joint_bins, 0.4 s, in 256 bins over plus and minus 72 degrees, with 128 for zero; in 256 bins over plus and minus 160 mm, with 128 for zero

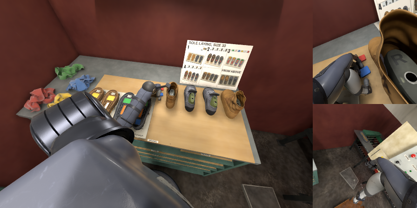R joints 69 91 -45 127 73 -91 58, 422 -421 364, 0 0 -100, 91 -42 0, 96, tips 15 -12 123, 21 106 124, 4 106 125, -13 107 122, -28 104 102. L joints 1 16 16 101 9 -67 36, 512 414 8, 19 -20 -96, -74 -68 0, 22, tips 16 -21 106, 17 -73 108, 6 -44 75, -10 -40 66, -22 -39 60. Torso joints 800. Base. Head 45 53. Camera 102 52 642, 42 42 -80, 70 -71 0

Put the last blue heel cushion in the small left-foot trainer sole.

128 128 128 128 128 128 128 255 128 128 128 128 128 128 128 128 128 128 128 128 128 128 128 128 128 128 128 128 128 128 38 129 124 128 128 132 128 128 128 128 128 128 128 128 128 128 128 128 128 128 128 128
